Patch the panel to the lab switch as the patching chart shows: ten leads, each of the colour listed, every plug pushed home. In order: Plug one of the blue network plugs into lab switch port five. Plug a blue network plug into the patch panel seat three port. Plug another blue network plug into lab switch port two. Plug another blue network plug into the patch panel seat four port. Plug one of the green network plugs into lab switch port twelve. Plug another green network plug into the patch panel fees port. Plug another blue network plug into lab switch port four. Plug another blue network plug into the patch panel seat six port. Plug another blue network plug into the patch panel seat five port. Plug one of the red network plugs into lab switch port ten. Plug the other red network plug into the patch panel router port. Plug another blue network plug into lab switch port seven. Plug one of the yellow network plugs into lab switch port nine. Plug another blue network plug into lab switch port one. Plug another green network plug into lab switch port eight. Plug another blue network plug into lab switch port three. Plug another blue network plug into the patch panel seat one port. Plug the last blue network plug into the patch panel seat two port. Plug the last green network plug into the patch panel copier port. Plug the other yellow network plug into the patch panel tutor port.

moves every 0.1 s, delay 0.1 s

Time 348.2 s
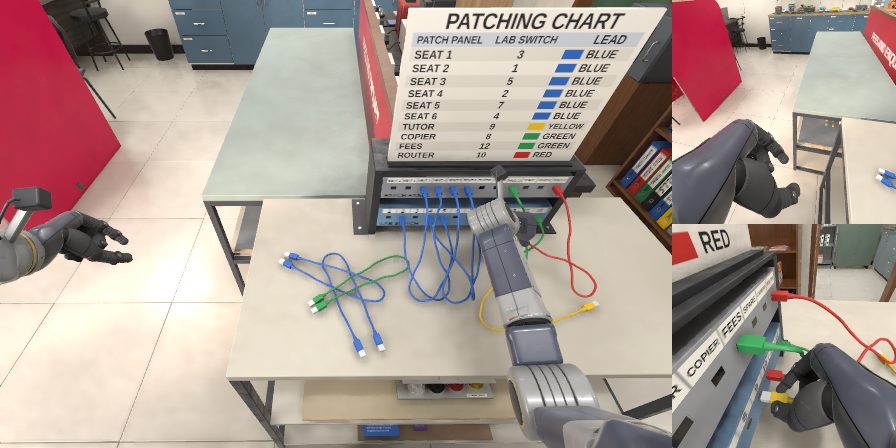C546 R606647390504577563600501493002t514535625i516558626m507545563r490543556l478542550e576620282 L411606337545585528554499416015t515474624i515431625m507457574r490460566l478461560e404617243 E500547

hold
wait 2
R501499501
R501499503
R501499503
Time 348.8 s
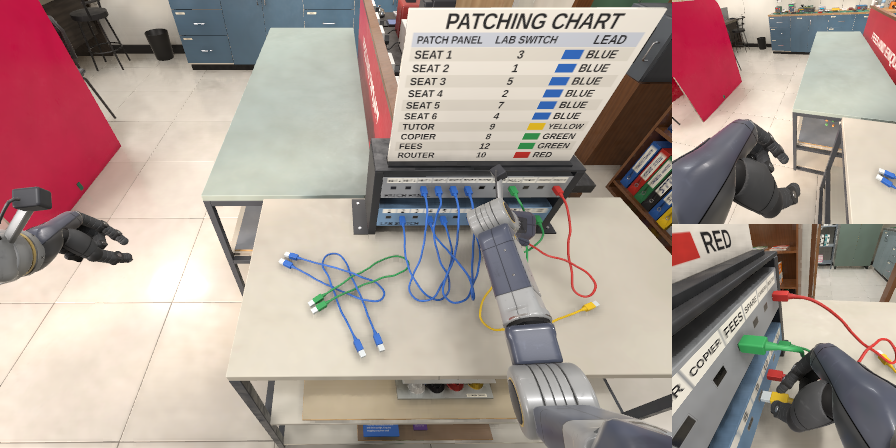C546 R606647391504577563600501493002t514535625i516558626m507545563r490543556l478542550e576620283 L411606337545585528553499416015t515474624i515431625m507457574r490460566l478461560e404617243 E500547

hold
Rt503519494i503481493
Rt503521492i504479491
Rt504526490i505475489
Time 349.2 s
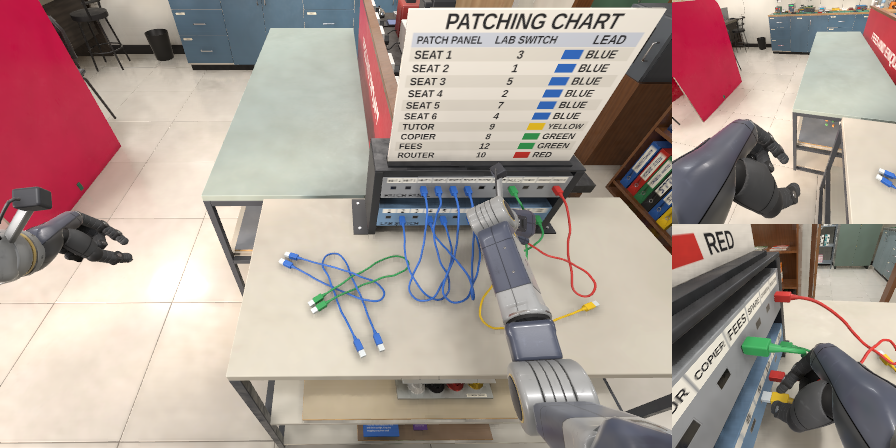C546 R606647391504577563600501493002t514535625i516558626m507545563r490543556l478542550e576619283 L411606337545585528554499416015t515474624i515431625m507457574r490460566l478461560e404617243 E500547

R500500497500500501500t504528488i505472487
R500500495500501501500t505531486i506470485
R501501495500501501500t504528488i505473487
R501500498t503519493i503480492m500500499
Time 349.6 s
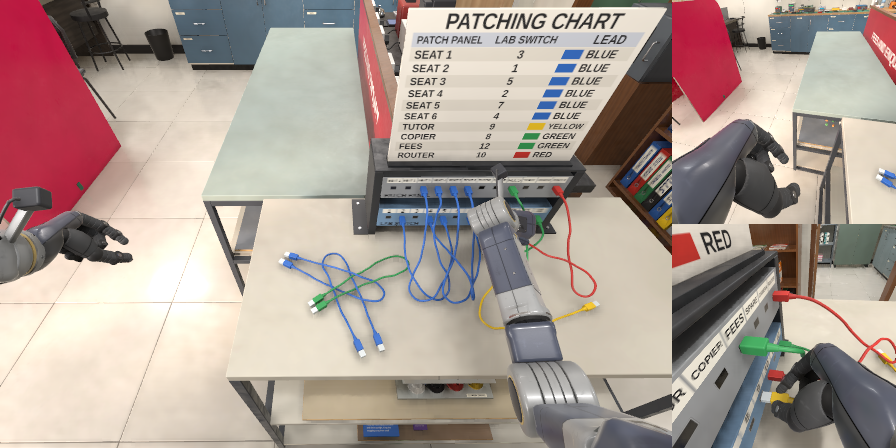C546 R606647390504577563600501492001t513535624i516558626m507545563r490543556l478542550e576620283 L411606337545585528553499416015t515474624i515431625m507457574r490460566l478461560e404617243 E500547

R501499500t503515495i503484494
R501499501
hold
hold
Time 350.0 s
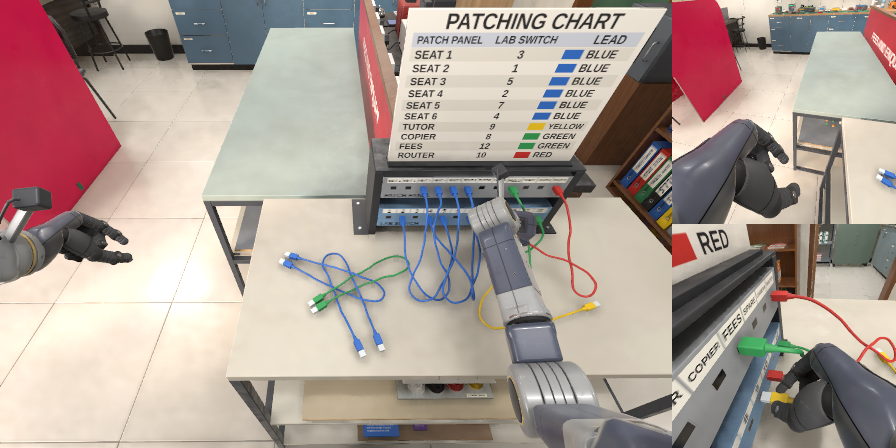C546 R606647391504577563600502492002t514535625i517558626m507545562r490543556l478542550e576620283 L411606337545585528554499416015t515474624i515431625m507457574r490460566l478461560e404617243 E500547

hold
hold
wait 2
R500499497
R500499496500501501500
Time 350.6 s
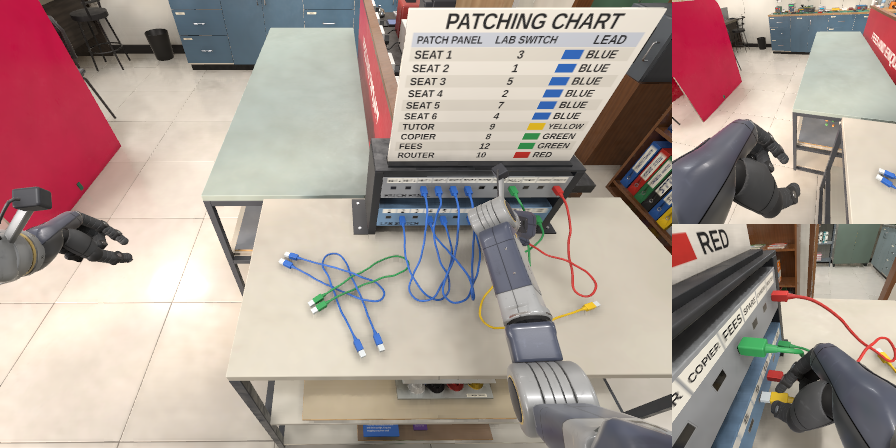C546 R606647391504577563600502492002t514535625i517558626m507545562r490543556l478542550e576619283 L411606337545585528554499416015t515474624i515431625m507457574r490460566l478461560e404617243 E500547

R500500496500504503500
R499501498500506504500e502495507
R500501501500505503500
R501501502
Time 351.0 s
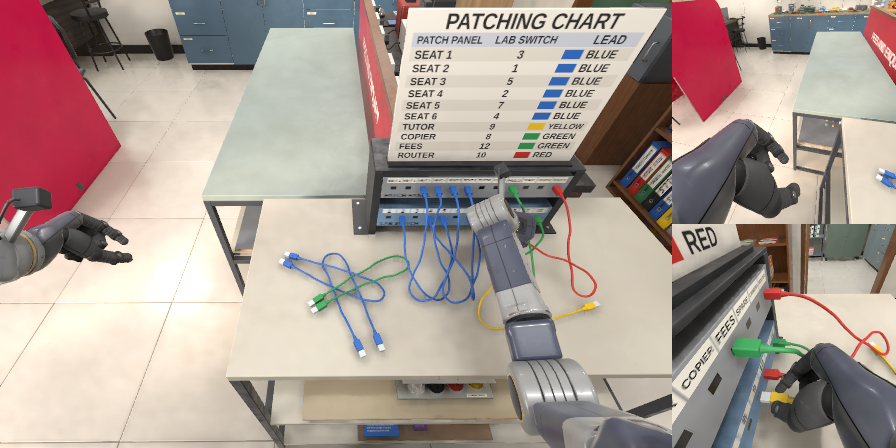C546 R606647390505577563599506486002t514535625i517558626m507545562r490543556l478542550e576619283 L411606337545585528554499416015t515474624i515431625m507457574r490460566l478461560e404617243 E500547

hold
hold
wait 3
R500499500
R500499501
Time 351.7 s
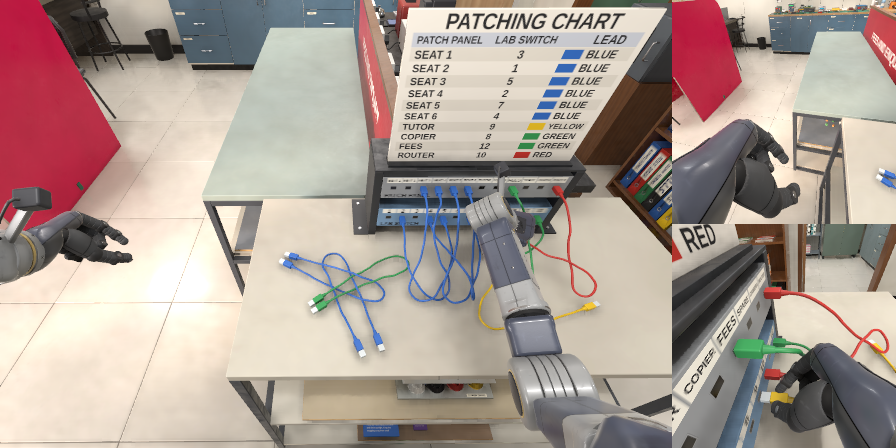C546 R606647390505578563599506485002t514535625i517558626m507545562r490543556l478542550e576618285 L411606337545585528554499416015t515474624i515431625m507457574r490460566l478461560e404617243 E500547

R500499502
R500500503
hold
hold
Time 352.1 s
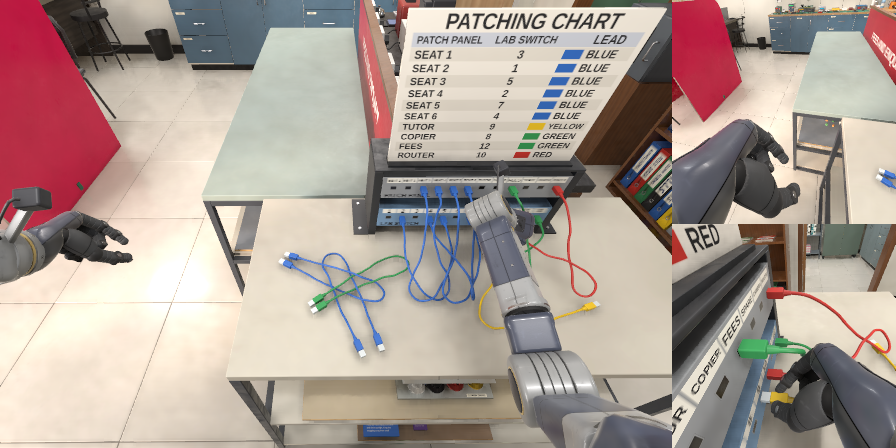C546 R606647391505578563599506485002t514535625i517558626m507545562r490543556l478542550e576617286 L411606337545585528554499416015t515474624i515431625m507457574r490460566l478461560e404617243 E500547

hold
hold
R500499501499500500500
R499498502498501501500
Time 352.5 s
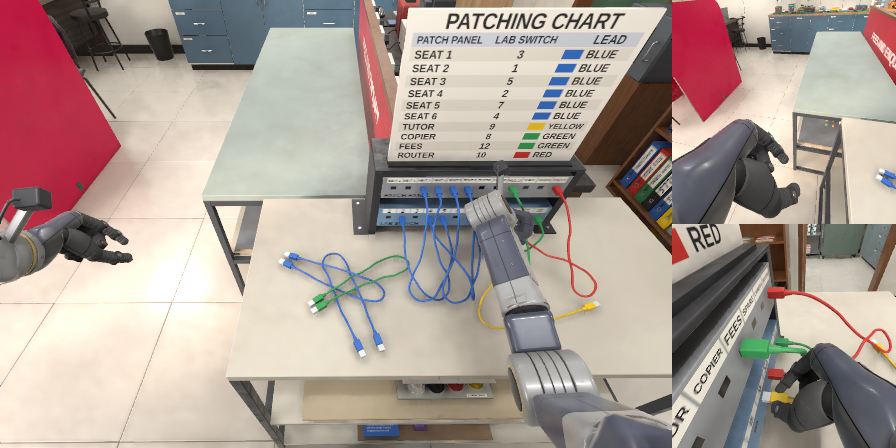C546 R606647392505578563599506485001t514535625i517558626m507545562r490543556l478542550e576617286 L411606337545585528553499416015t515474624i515431625m507457574r490460566l478461560e404617243 E500547

R499498503t503517494i502483493m500500501
R499499503t503520493i502480492
Rt503522492i502477490
Rt504525490i502474488
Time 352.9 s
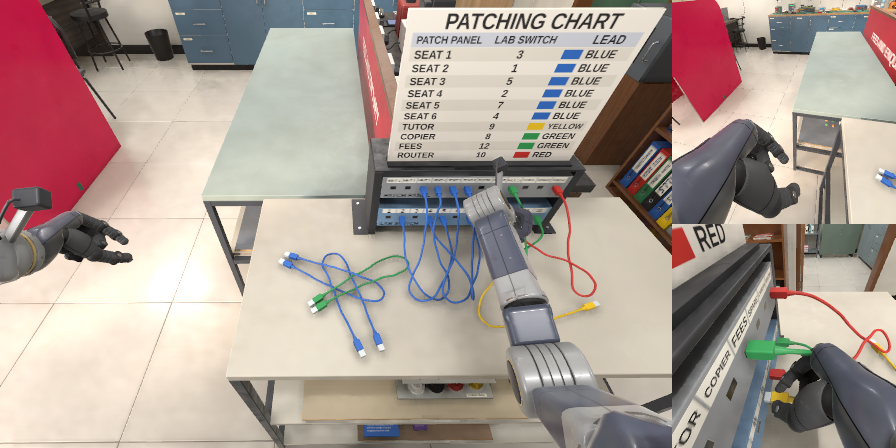C546 R606647393505579561598507483001t513535624i518558626m507545563r490543556l478542550e576616288 L411606337545585528554499416015t515474624i515431625m507457574r490460566l478461560e403617243 E500547

Rt505527489i504472487
Rt505530487i503469485
hold
Rt506534483i507465481
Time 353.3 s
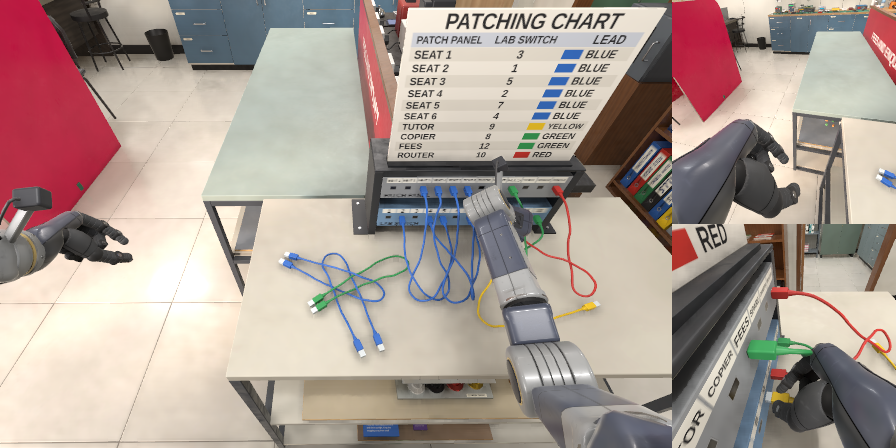C546 R605647393505579562598507484001t513536624i516558626m507545563r490543556l478542550e576616288 L411606337545585528553499416015t515474624i515431625m507457574r490460566l478461560e404617243 E500547

R499500503t507539479i508460476
R498500506t508540478i509459475
R497499508
R497499510i509458474
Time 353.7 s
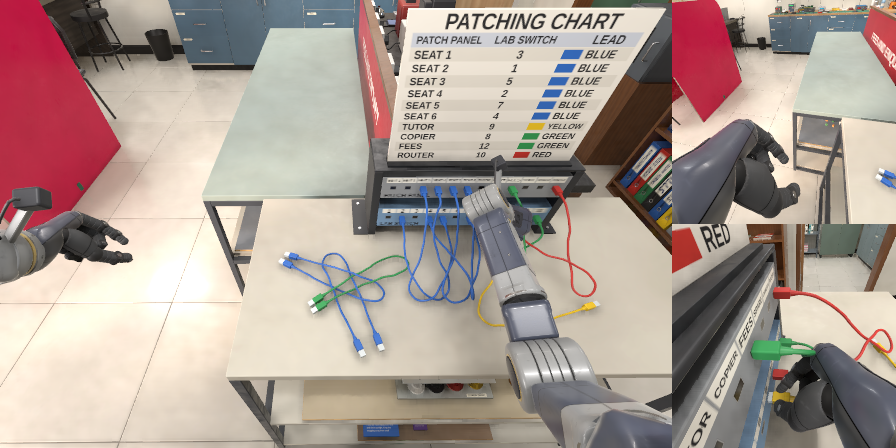C546 R605647394505579561598507483000t511537624i516559626m507545563r490543556l478542550e576615289 L411606337545585528554499416015t515474624i515431625m507457574r490460566l478461560e403617243 E500547

R497500508500499500500
hold
R499501501
R501501497
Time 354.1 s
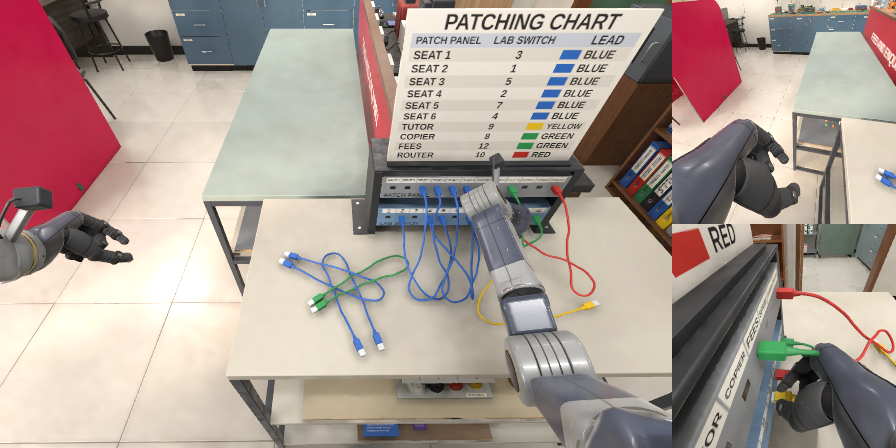C546 R605647396505579561598507483000t509539623i516560626m507545563r490543556l478542550e575614292 L411606337545585528553499416015t515474624i515431625m507457574r490460566l478461560e403617244 E500547

hold
hold
R500500499
hold
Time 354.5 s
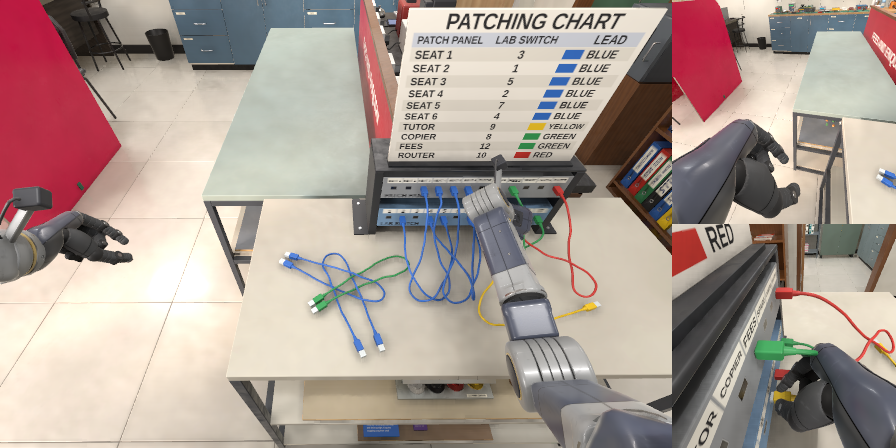C546 R606647394505579562598507483000t510539623i516560626m507545563r490543556l478542550e576615289 L411606337545585528554499416015t515474624i515431625m507457574r490460566l478461560e404617243 E500547

Rt510537480i509458475
R500500497t508528487i506467483m500500502r500499502l500499501
R499500496t506507497i502488494m500498504r500499504l501498505
Rt504493501i499503499m500499507r500498508l501498508
R500500497t503491501i498506499r500499505l501498506
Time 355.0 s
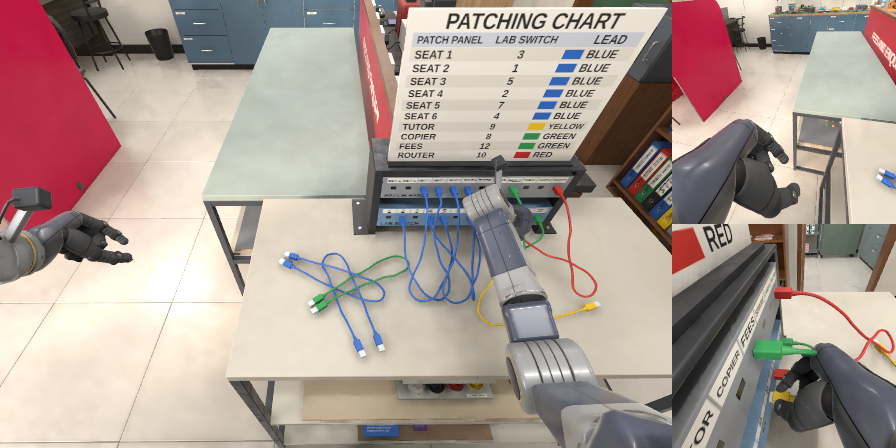C546 R605647393505579562598507484000t512537624i516559626m507544565r490542558l478541552e576615289 L411606337545585528554499416015t515474624i515431625m507457574r490460566l478461560e403617243 E500547

Rt503492501i499507500l500499504
Rt501495500i499505500m499500502r500500502l500500502
Rt500499500i499504500m499500502
Rm500500502r500500502
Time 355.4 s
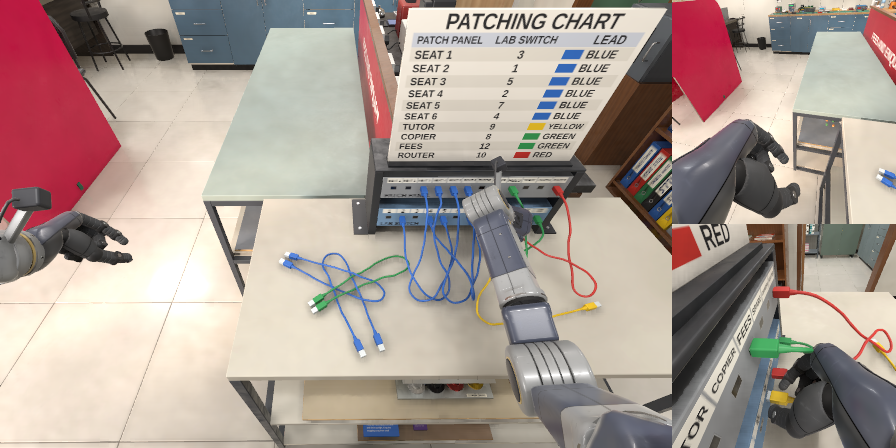C546 R605647393505579561598506484012t516528625i515566625m507544571r490541563l479539559e576616288 L411606337545585528554499416015t515474624i515431625m507457574r490460566l478461560e404617243 E500547

R501499499500499500500i500501500m500500502
R502500498501495498500t500501500m500500502r500499501
R503501497502491497500i500499500
R504502497502489496500
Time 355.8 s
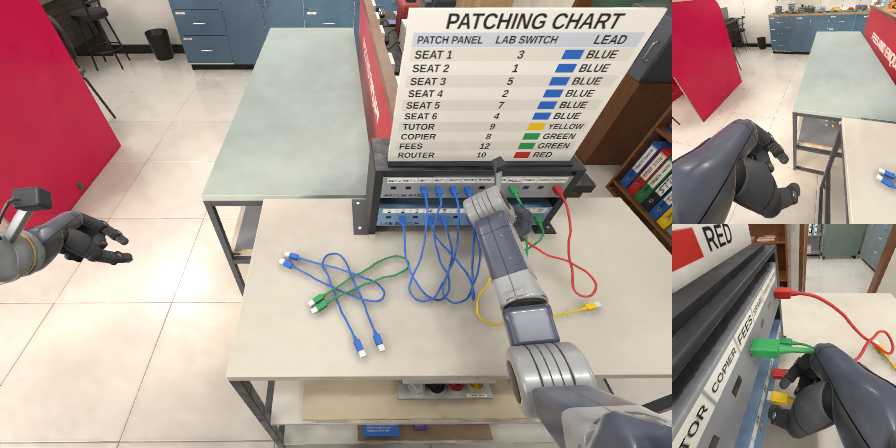C546 R606647393504578562599505487012t515528625i515567625m506544573r490541565l479539560e576616287 L411606337545585528553499416015t515474624i515431625m507457574r490460566l478461560e404617243 E500547

R504502499502490496500i500499500
R503502500501494498500
hold
R501501499500499500500i499501501
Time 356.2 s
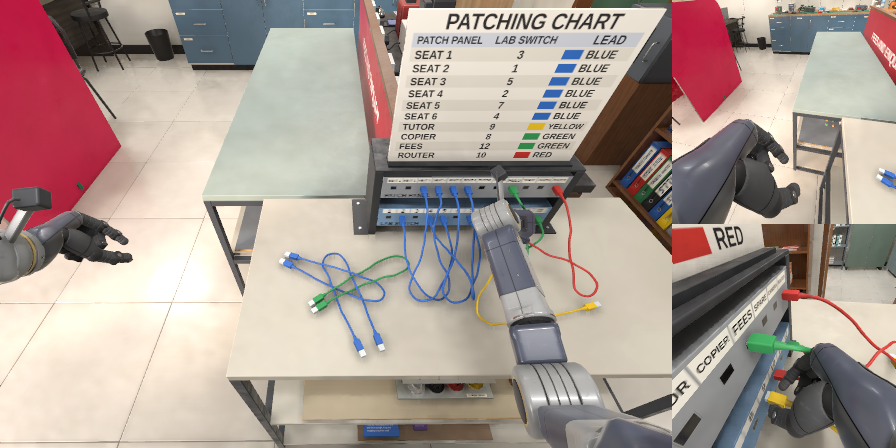C546 R606648393500577564600500500010t515529624i515564625m506544574r490540566l479539560e577619282 L411606337545585528553499416015t515474624i515431625m507457574r490460566l478461560e404617243 E500547

R501501499t500504500i500499501
Rt500505500i500497501
Rt500505500i501495500
Rt500499500i501494500
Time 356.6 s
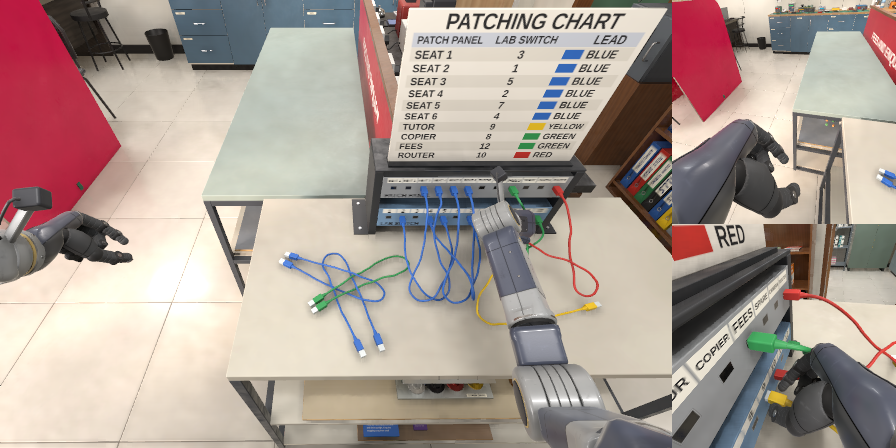C546 R606648393500577564600500501007t515531625i515563626m506544574r490540566l479539560e577620282 L411606337545585528553499416015t515474624i515431625m507457574r490460566l478461560e404617243 E500547

Rt500499500i501493500
Ri500495500
Rt501518495i502484494m500500499r500500499l500500499
Rt504534486i506471484m500500497r500500497l500500497
